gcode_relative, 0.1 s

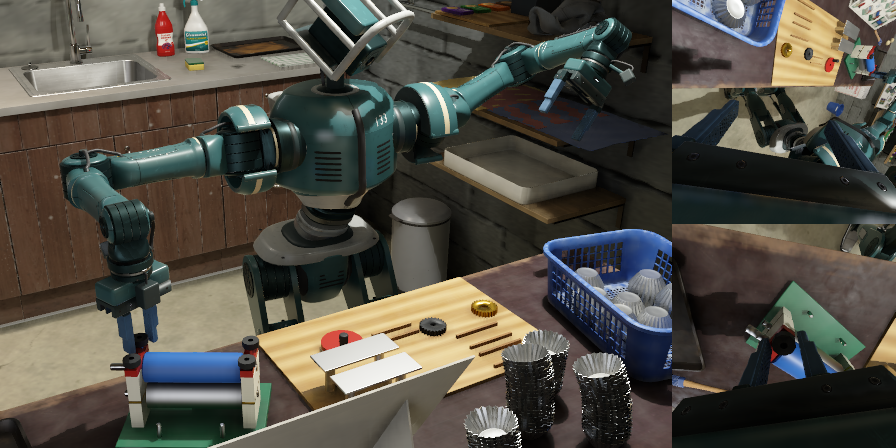R 398 -526 144, 1 0 -100, -44 90 0, 34. L 264 420 346, 10 -61 -79, -2 -79 61, 110. Base. Camera 1522 -715 851, -82 39 -42, 43 90 0

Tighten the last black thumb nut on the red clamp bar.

T1 G91 G1 X-0.4 Y0.3 Z1.0 A0.0 B0.0 C8.8 S34.2
